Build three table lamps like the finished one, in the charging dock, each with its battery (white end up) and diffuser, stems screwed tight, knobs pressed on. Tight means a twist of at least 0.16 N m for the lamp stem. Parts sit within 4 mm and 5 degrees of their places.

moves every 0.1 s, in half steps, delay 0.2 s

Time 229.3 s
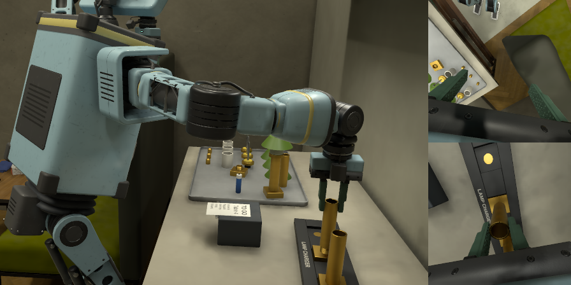C516 R573600480500600500599500489031e503538449 L440540666500600500436500577110e363475671

R501502498
R500502500
R500504500
R500504500
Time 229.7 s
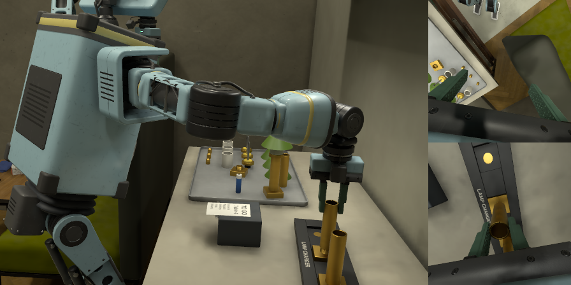C516 R573601480500600500599500489031e503538449 L440540666500600500436500577110e363475671

R500504500
R500504500
R500504500
R500506500
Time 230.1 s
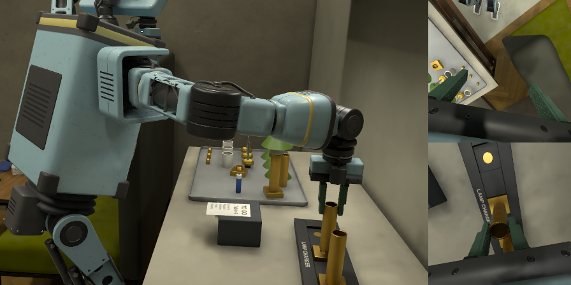C516 R574602480501600500599499489031e503538449 L440540666500600500436500577110e363475671

hold
R500504500
R500504500
R500506500
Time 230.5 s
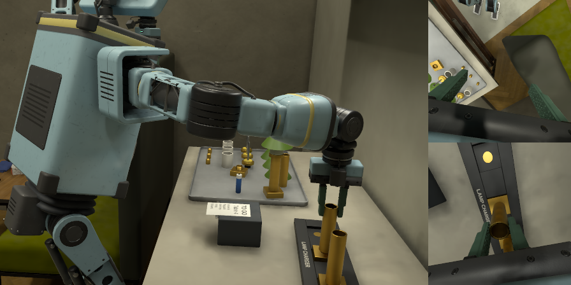C516 R573603480500600500599500489031e503537449 L440540666500600500436500577110e363475671

R500500500
hold
hold
hold
hold
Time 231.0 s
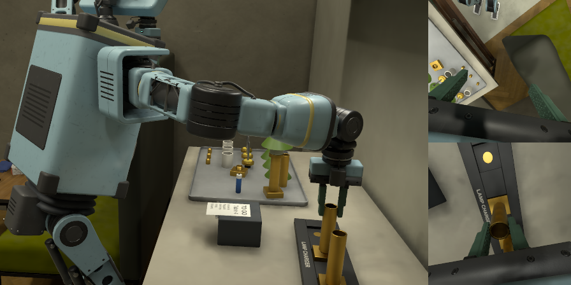C516 R573603480500600500599500489031e503537449 L440540666500600500436500577110e363475671

hold
R500500500500500500506
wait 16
R500500500500506500500
R500500500500518500500
R500500500500528500500
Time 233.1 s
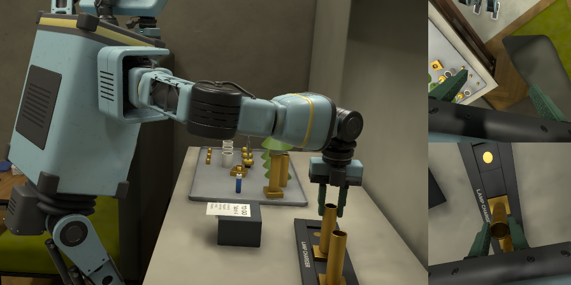C516 R573603480500600500599500488031e503537449 L440540666500600500436500577110e363475671

R500500500501530498500
R500500500501530498500
R501500498500532500500
R501500498500532500500
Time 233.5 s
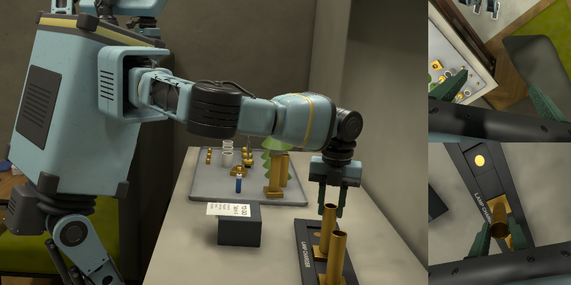C516 R573603480501600500594499467031e503537449 L440540666500600500436500577110e363475671

R500500500500532500500
R500500500501530498500
R500500500500530500500
R501500498500530500500
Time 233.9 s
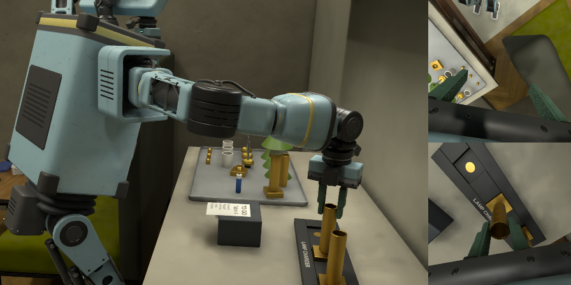C516 R573603480500600500584500446031e503537449 L440540666500600500436500577110e363475671

R500500500500532500500
R500500500500532500500
R500500500500530500500
R501500498500530500500
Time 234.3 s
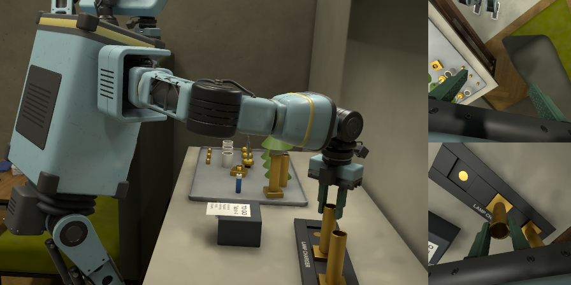C516 R573603480500600500569500428031e503537449 L440540666500600500436500577110e363475671

R501500498500530500500
R500500500500532500500
R500500500498532499500
R500500500500524500500
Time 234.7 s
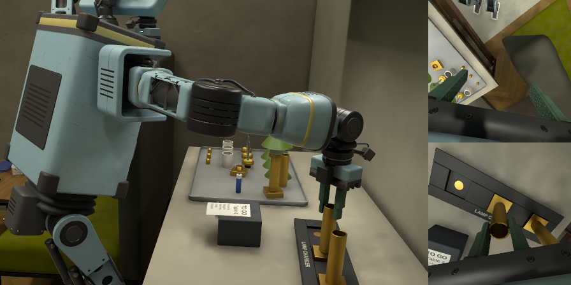C516 R573603480500600500550500414031e503536449 L440540666500600500436500577110e363475671

R501500498500512500500
hold
hold
R500500500500502500500
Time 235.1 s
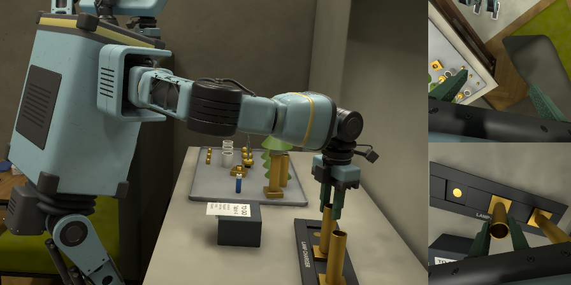C516 R573603480500600500540500408031e504536449 L440540666500600500436500577110e363475671

R500500500500526500500
R500500500500556500500
R500500500500570500500
R500500500500572500500
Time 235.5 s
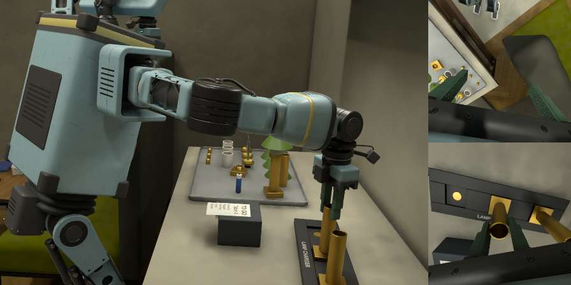C516 R573603480500600500521500402031e504536449 L440540666500600500436500577110e363475671

R500500500500572500500
R500500500500574500500
R500500500500574500500
R500500500500572500500
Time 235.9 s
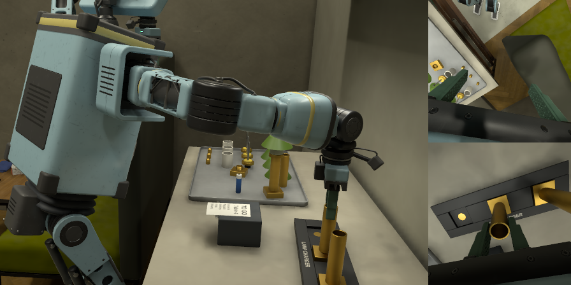C516 R573603480500600500468500405031e504535449 L440540666500600500436500577110e363475671

R500500500500572500500
R500500500500572500500
R500500500500574500500
R500500500500574500500
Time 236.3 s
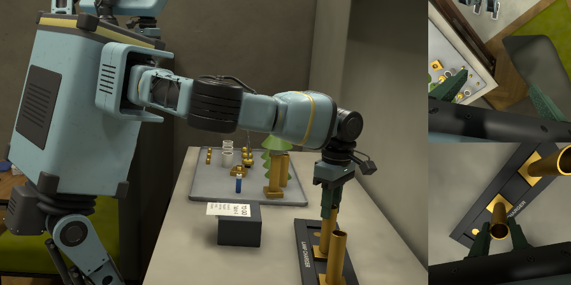C516 R573603480500600500423500436031e504535449 L440540666500600500436500577110e363475671

R500500500500572500500
R501500498500572500500
R501500498500572500500
R500500500500574500500
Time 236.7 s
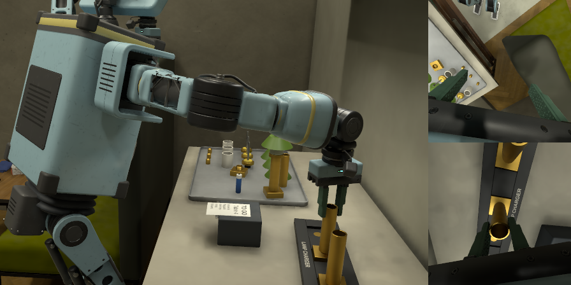C516 R573603480500600500401500484031e504534449 L440540666500600500436500577110e363475671

R500500500498572499500
R500500500498568499500
R501500498501546498500
hold
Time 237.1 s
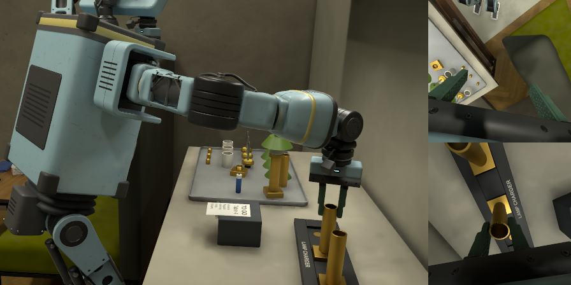C516 R573603480500600500407500537031e504533449 L440540666500600500436500577110e363475671

hold
hold
R500500500500500500517
hold
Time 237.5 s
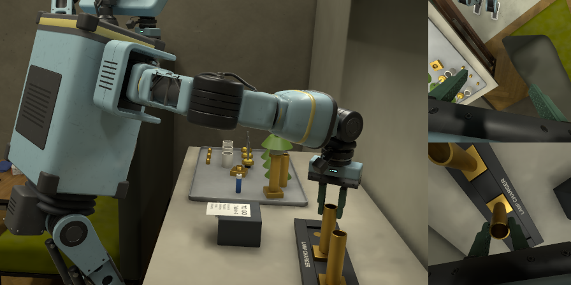C516 R573603480500600501410500544031e504533449 L440540666500600500436500577110e363475671

hold
hold
hold
hold
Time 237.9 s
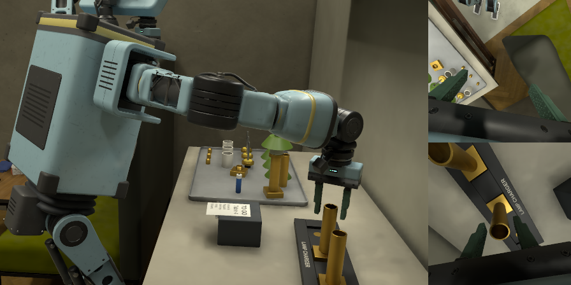C516 R573603480500600500410500544048e504533449 L440540666500600500436500577110e363475671

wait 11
R500500500500488500500
R500500500500464500500
R500500500500446500500
R500500500500440500500
R500500500500438500500
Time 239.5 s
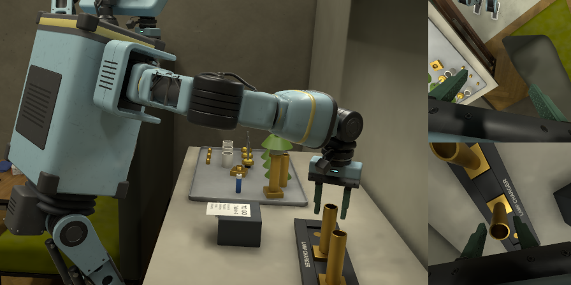C516 R573603480500600501404500528048e504533449 L440540666500600500436500577110e363475671

R500500500500438500500
R500500500500438500500
R500500500500438500500
R500500500500438500500
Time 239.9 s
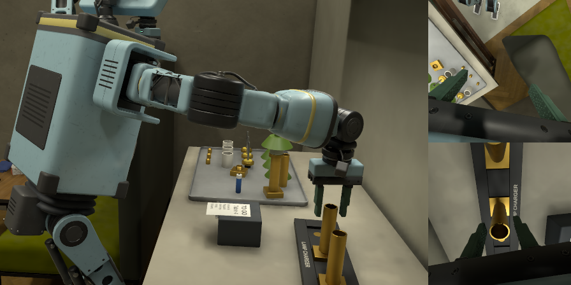C516 R573603480500600501402500482048e504533450 L440540666500600500436500577110e363475671

R500500500498438499500
R500500500498438499500
R498500499500438500500
R498500499500440500500
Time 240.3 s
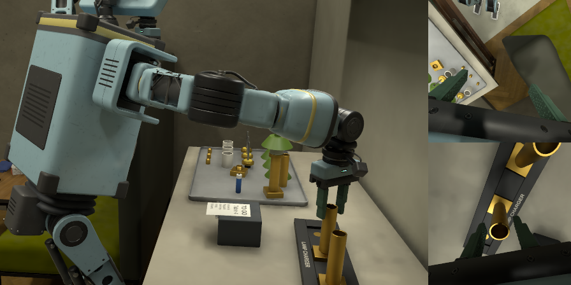C516 R573603480500600500421500439048e504532450 L440540666500600500436500577110e363475671

R500500500500440500500
R502500501500438500500
R500500500500438500500
R500500500500438500500
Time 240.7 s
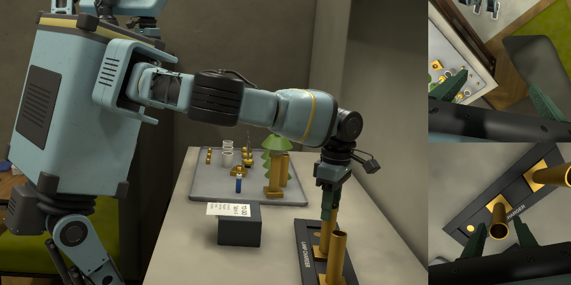C516 R573603480500600500456500410048e504532450 L440540666500600500436500577110e363475671

R500500500500438500500
R500500500500438500500
R498500499500438500500
R498500499500438500500
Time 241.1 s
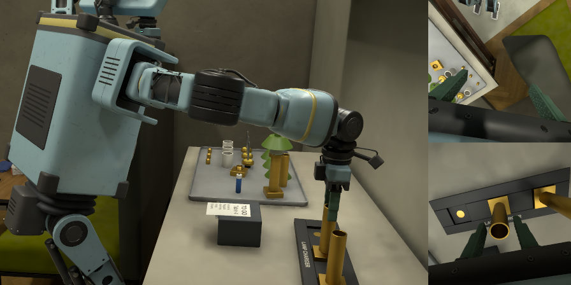C516 R573603480500600500501500400048e504531450 L440540666500600500436500577110e363475671

R501500498500438500500
R503500499500438500500
R502500501500438500500
R500500500498438499500
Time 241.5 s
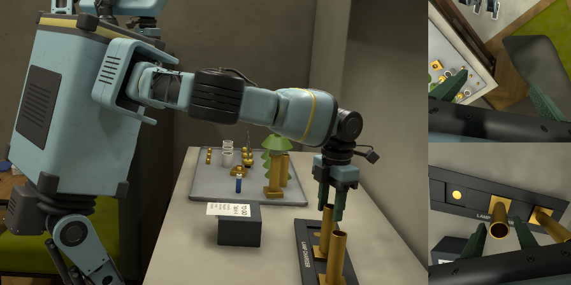C516 R573603480500600500546500411048e504531450 L440540666500600500436500577110e363475671

R500500500498438499500
R500500500500438500500
R500500500500450500500
R500500500500474500500
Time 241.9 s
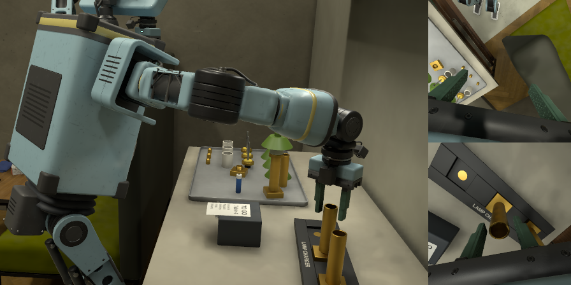C516 R573603480501600499581499441048e504531450 L440540666500600500436500577110e363475671

hold
hold
hold
hold
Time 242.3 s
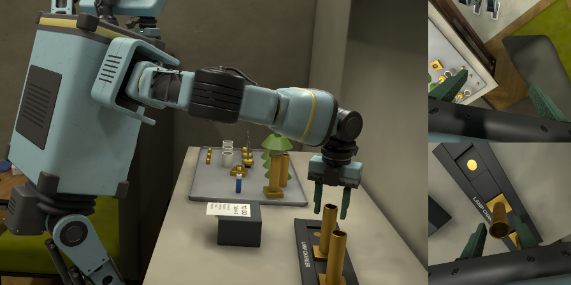C516 R573603480501600499590499456048e504530450 L440540666500600500436500577110e363475671

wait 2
R500500500500500500496
hold
R500500500500500500496
hold
R500500500500500500496
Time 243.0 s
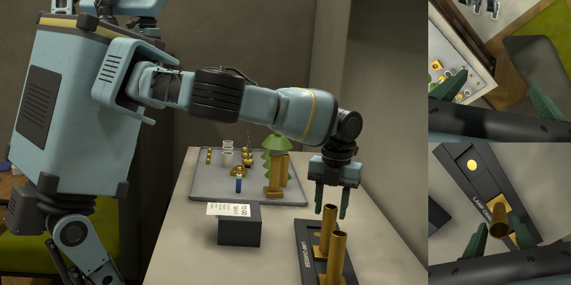C516 R573603480501600499590499456042e504530450 L440540666500600500436500577110e363475671

hold
R500500500500500500496
hold
R500500500500500500496
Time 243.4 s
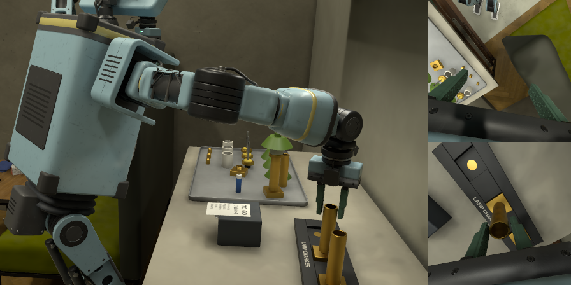C516 R573603480501600499590499456034e504530450 L440540666500600500436500577110e363475671

hold
R500500500500500500496
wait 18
R500500500500514500500
R500500500500546500500
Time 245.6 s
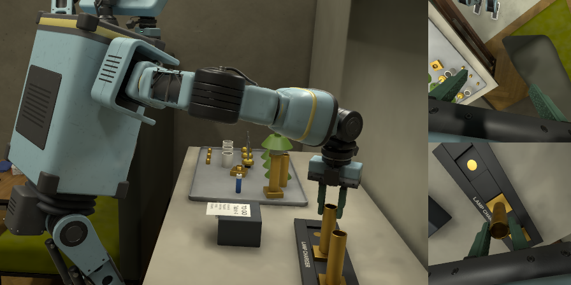C516 R573603480500600499590499456031e504530450 L440540666500600500436500577110e363475671

R500500500500570500500
R500500500500580500500
R500500500500580500500
R500500500500580500500
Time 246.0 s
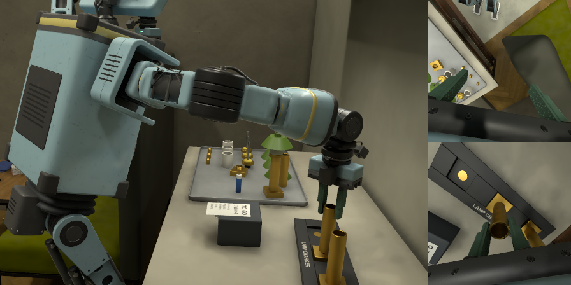C516 R573603480500600499562500421031e505530450 L440540666500600500436500577110e363475671

R500500500500580500500
R500500500500580500500
R500500500500580500500
R500500500501580498500
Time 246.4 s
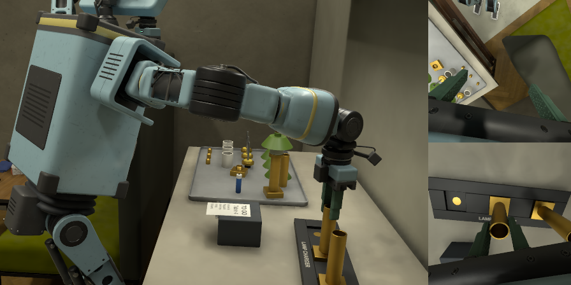C516 R573603480500600500507500400031e505529450 L440540666500600500436500577110e363475671

R500500500501580498500
R502500501500580500500
R502500501500580500500
R500500500500580500500
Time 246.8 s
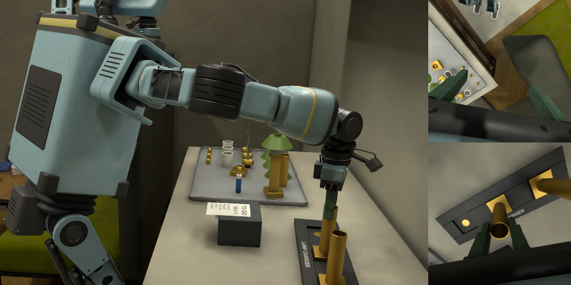C516 R573603480500600500450500414031e505529450 L440540666500600500436500577110e363475671

R500500500500582500500
R500500500500580500500
R500500500500580500500
R501500498502580501500
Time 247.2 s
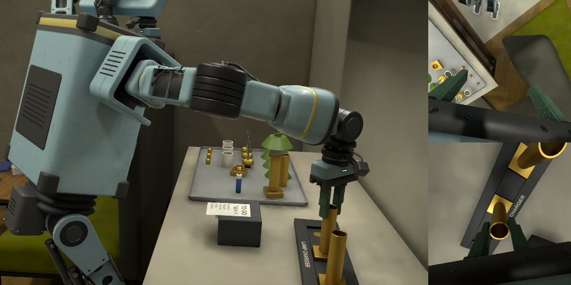C516 R573603480500600500410500457031e505528451 L440540666500600500436500577110e363475671

R501500498502580501500
R502500501500580500500
R502500501500580500500
R500500500500566500500
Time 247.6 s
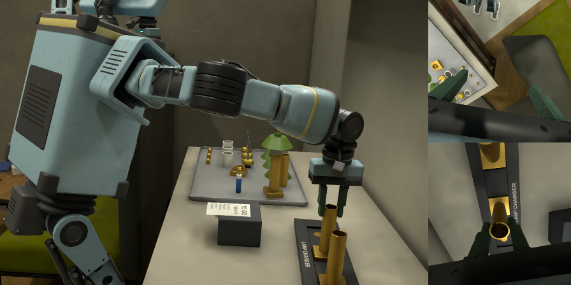C516 R573603480500600500401500516031e505527451 L440540666500600500436500577110e363475671

R501500498501534498500
hold
hold
R500500500500500500517
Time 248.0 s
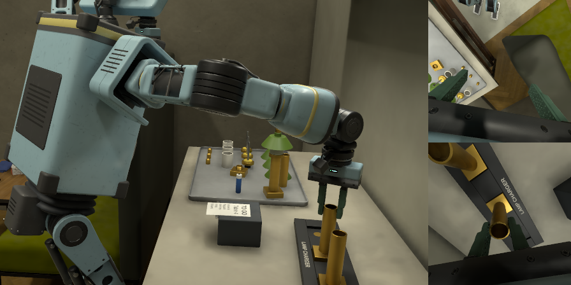C516 R573603480500600501410500544031e505527451 L440540666500600500436500577110e363475671

hold
hold
hold
hold
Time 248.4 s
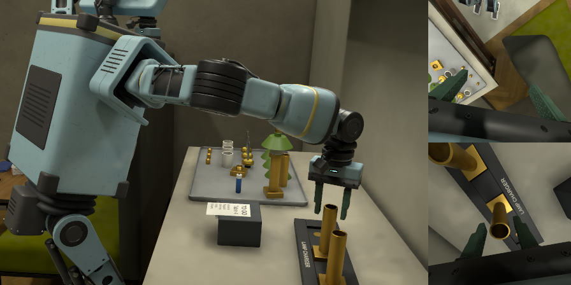C516 R573603480500600501410500544048e505527451 L440540666500600500436500577110e363475671

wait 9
R500500500500488500500
R500500500500464500500
R500500500500446500500
R500500500500438500500
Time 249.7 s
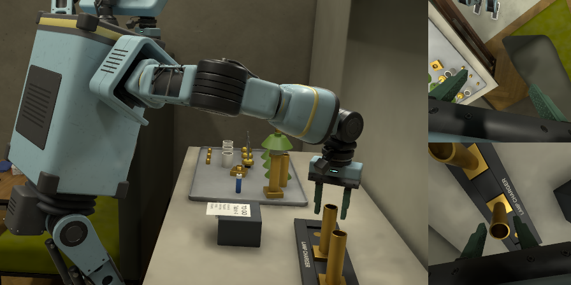C516 R573603480500600501406500533048e505527451 L440540666500600500436500577110e363475671

R500500500500438500500
R498500499500438500500
R498500499500438500500
R500500500500438500500
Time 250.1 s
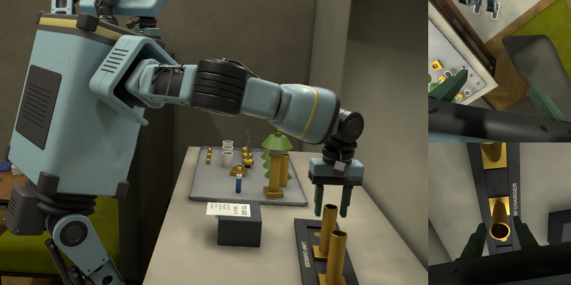C516 R573603480500600501401500487048e505527451 L440540666500600500436500577110e363475671

R502500501500438500500
R500500500500438500500
R500500500498438499500
R500500500498438499500
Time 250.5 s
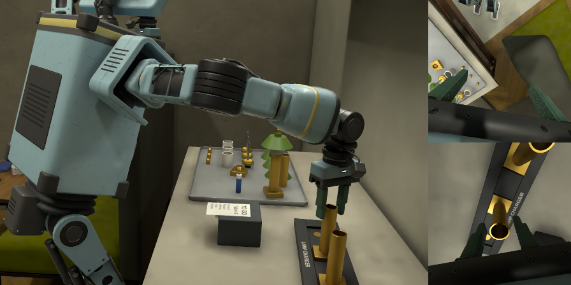C516 R573604480499600501417500444048e506527451 L440540666500600500436500577110e363475671

R500500500500438500500
R500500500500438500500
R500500500500438500500
R498500499500438500500
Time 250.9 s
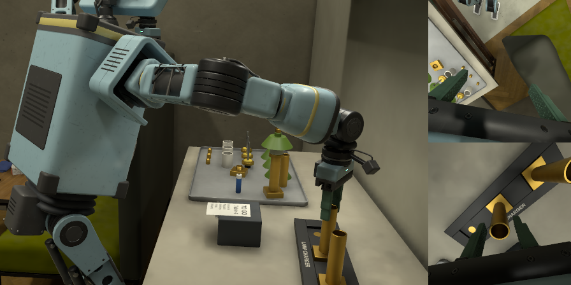C516 R573603480500600500451500413048e506526451 L440540666500600500436500577110e363475671

R498500499500438500500
R500500500500438500500
R503500499500440500500
R501500498500438500500
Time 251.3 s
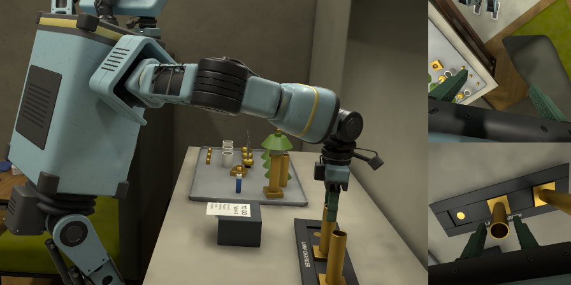C516 R573603480500600499496499400048e506526451 L440540666500600500436500577110e363475671

R500500500500438500500
R500500500500438500500
R500500500500438500500
R500500500500438500500
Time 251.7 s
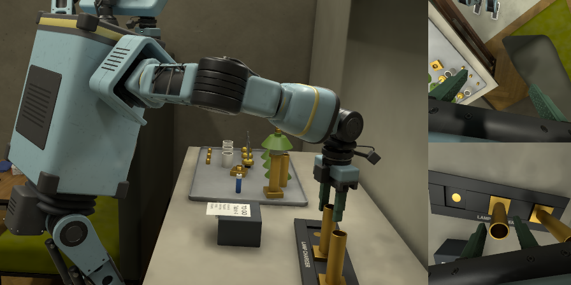C516 R573603480500600499541499409048e506526451 L440540666500600500436500577110e363475671

R500500500500438500500
R500500500500438500500
R500500500500438500500
R500500500500450500500
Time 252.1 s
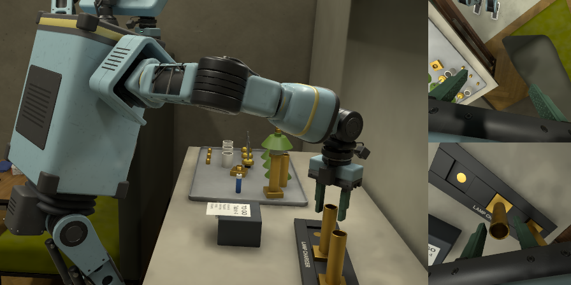C516 R573604480500600499578499437048e506526451 L440540666500600500436500577110e363475671

R500500500500474500500
hold
hold
hold
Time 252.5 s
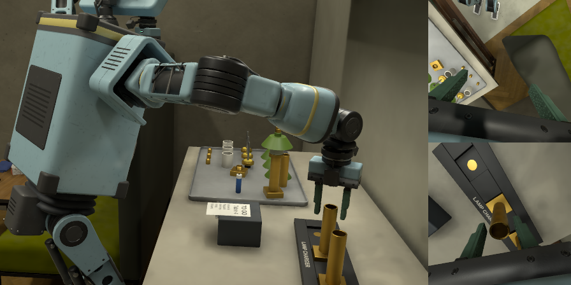C516 R573604480500600499590499456048e505525451 L440540666500600500436500577110e363475671

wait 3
R500500500500500500496
hold
hold
R500500500500500500496
hold
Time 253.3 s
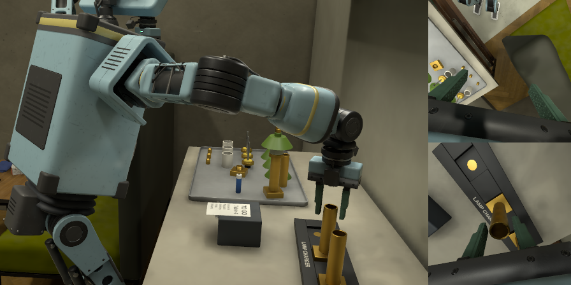C516 R573604480500600499590499456044e505525451 L440540666500600500436500577110e363475671

R500500500500500500496
hold
R500500500500500500496
hold
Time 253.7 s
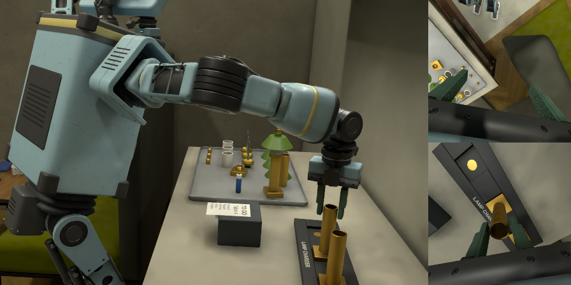C516 R573604480500600499590499456036e505525451 L440540666500600500436500577110e363475671

R500500500500500500496
hold
R500500500500500500496
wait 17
R500500500500516500500
R500500500500546500500
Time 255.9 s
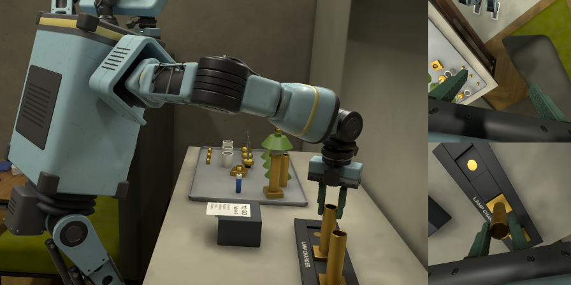C516 R573604480500600499590499456031e506525451 L440540666500600500436500577110e363475671

R500500500500570500500
R500500500500580500500
R500500500500580500500
R500500500500580500500
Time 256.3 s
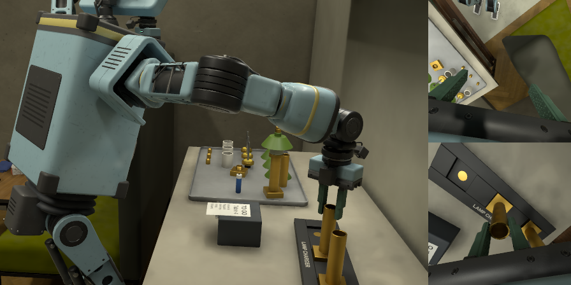C516 R573604480500600499562499422031e506525451 L440540666500600500436500577110e363475671

R500500500500580500500
R500500500500580500500
R500500500500580500500
R500500500500580500500
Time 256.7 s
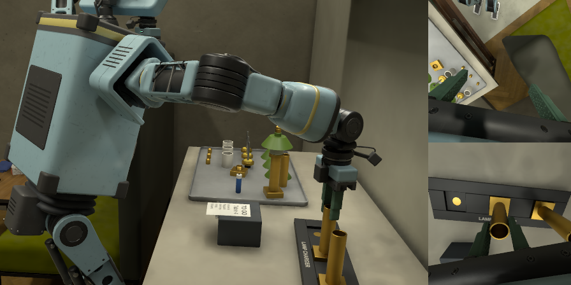C516 R573604480500600500506500400031e506524452 L440540666500600500436500577110e363475671

R500500500500580500500
R500500500500578500500
R500500500500580500500
R500500500500580500500
